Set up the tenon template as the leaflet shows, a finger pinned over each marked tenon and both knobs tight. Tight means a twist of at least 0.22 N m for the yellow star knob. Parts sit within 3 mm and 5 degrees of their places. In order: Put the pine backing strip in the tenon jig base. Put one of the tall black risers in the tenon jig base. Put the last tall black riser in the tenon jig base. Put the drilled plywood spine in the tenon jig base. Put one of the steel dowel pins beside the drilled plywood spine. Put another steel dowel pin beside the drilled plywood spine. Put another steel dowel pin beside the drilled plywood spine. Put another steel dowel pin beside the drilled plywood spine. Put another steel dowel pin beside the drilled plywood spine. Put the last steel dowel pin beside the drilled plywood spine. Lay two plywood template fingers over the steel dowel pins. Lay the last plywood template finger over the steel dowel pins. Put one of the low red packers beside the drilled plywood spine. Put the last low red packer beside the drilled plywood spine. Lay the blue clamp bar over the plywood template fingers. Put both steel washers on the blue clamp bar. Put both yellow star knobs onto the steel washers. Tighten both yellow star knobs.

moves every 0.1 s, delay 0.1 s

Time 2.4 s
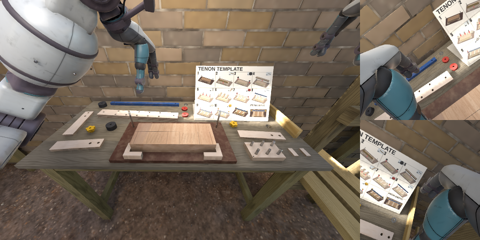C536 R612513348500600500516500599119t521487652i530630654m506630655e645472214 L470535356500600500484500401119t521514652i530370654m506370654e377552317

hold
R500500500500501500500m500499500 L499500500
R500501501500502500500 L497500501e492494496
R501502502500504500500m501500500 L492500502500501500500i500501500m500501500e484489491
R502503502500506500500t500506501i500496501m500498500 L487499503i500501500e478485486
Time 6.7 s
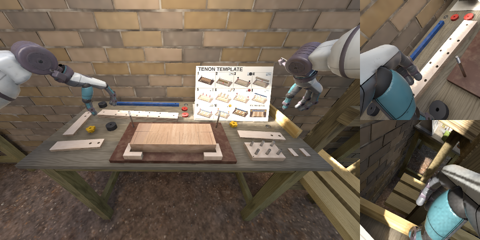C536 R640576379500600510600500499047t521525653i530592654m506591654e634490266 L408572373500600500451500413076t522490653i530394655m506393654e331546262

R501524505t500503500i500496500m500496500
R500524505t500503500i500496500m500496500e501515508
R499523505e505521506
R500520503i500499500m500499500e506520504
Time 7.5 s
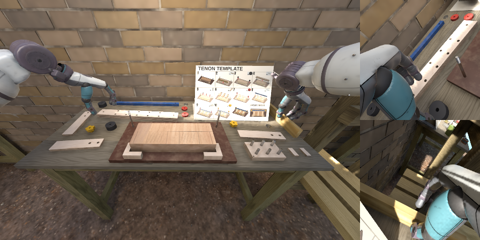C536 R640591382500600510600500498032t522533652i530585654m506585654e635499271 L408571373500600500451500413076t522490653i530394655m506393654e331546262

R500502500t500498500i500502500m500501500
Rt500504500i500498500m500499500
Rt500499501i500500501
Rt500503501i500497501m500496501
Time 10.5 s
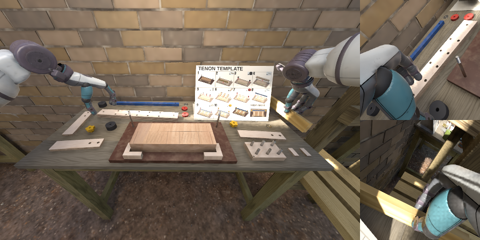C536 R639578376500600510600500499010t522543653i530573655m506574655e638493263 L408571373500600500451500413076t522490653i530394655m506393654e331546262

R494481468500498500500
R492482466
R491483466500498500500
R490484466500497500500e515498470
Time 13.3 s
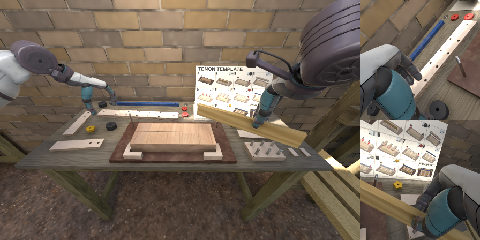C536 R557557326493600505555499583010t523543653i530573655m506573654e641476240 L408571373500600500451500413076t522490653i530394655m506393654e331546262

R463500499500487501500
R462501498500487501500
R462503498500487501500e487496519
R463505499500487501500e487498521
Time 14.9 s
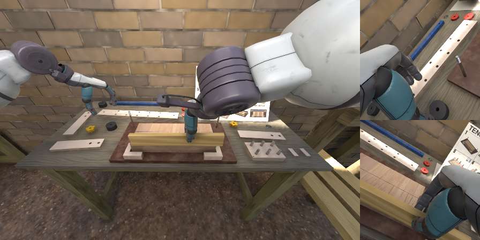C536 R506573326491600501503500600010t522543653i528573655m506573654e620486279 L408571373500600500451500413076t522490653i530394655m506393654e331546262

R497508500e500510506
R498503500e500503502
Re500502501
hold
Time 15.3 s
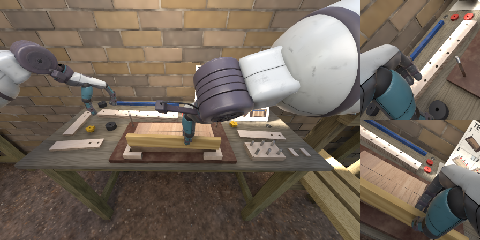C536 R505575326490600500502500600010t522543653i528573655m506573654e619488281 L408571373500600500451500413076t522490653i530394655m506393654e331546262

hold
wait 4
R500500501500499500500
R500500501501498500500
hold
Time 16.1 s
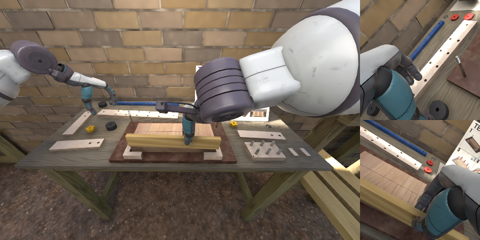C536 R505575326490600501501499600010t522543653i528573655m506573654e620488281 L408571373500600500451500413076t522490653i530394655m506393654e331546262

R499500500502498500500
R499501500502498500500
R499503501502498500500
R500505501501498500500
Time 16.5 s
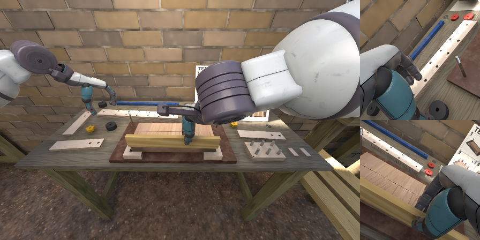C536 R504575327490599503498497600010t522543653i528573655m506573654e620489281 L408571373500600500451500413076t522490653i530394655m506393654e331546262

R500506501
R500506501
R500506500
R500506500
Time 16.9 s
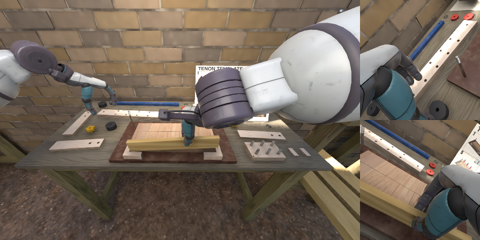C536 R504578327490599503497496600010t522543653i528573655m506573654e620490282 L408571373500600500451500413076t522490653i530394655m506393654e331546262

R500506500
R500505500e501508504
R500503500e503513504
R500502500e504515504
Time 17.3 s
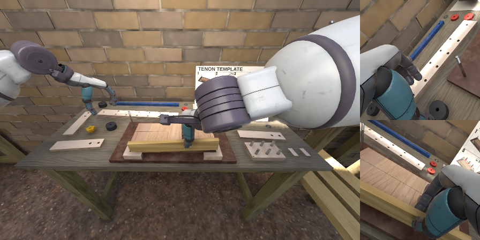C536 R504581327490599503497496600010t522543653i528573655m506573654e621494283 L408572373500600500451500413076t522490653i530394655m506393654e331546262

R500502500e504515503
R500500501e503509502
Re501505501
Rt501525491i501480492m500493497
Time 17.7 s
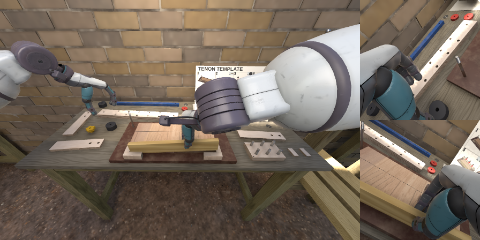C536 R504581327490599503497497600010t522543653i528573655m506573654e622498284 L408572373500600500451500413076t522490653i530394655m506393654e331546262

hold
hold
hold
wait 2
R499500500
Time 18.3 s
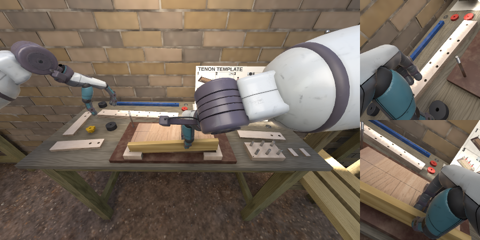C536 R504581327490599503497497600010t522542653i530573655m506573654e622498284 L408572373500600500451500413076t522490653i530394655m506393654e331546262

R498500500
R498500499
R498500499501500501500
R498501500501500502500
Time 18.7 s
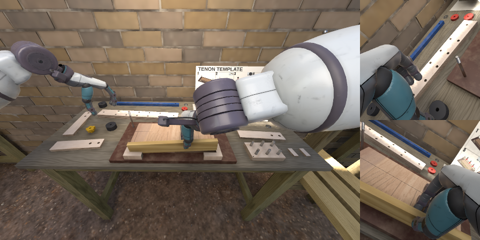C536 R503581327490599504497496600010t522542653i530573655m506573654e621498285 L408572373500600500451500413076t522490653i530394655m506393654e331546262

R499502500500500502500
R500503500499499502500
R500503500500499502500
R500503500500500502500
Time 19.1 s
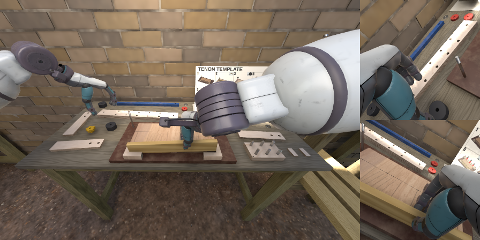C536 R503582327487599504497496600010t522542653i530573655m506573654e622500284 L408572373500600500451500413076t522490653i530394655m506393654e331546262

R500503500500500502500
hold
hold
R499501500
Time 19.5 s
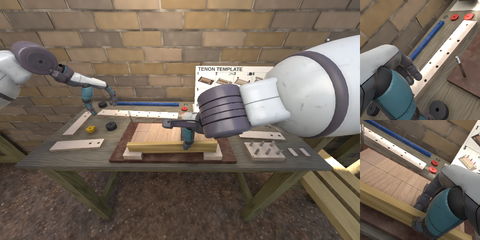C536 R504583327486599504498496600010t522542653i530573655m506572654e623501284 L408572373500600500451500413076t522490653i530394655m506393654e331546262

hold
R500501499500499501500
hold
hold
R499501500
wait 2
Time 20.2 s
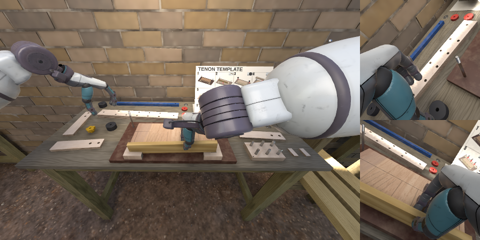C536 R504583327485599504497496600010t522542653i530573655m506572654e624501284 L408572373500600500451500413076t522490653i530394655m506393654e331546262

R500500500
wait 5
R500500500500500500500t500515496i499488496m500497499
Rt500501500i500499500m500499500
Rt500499500i500501500m500501500
hold
Ri500501500m500501500
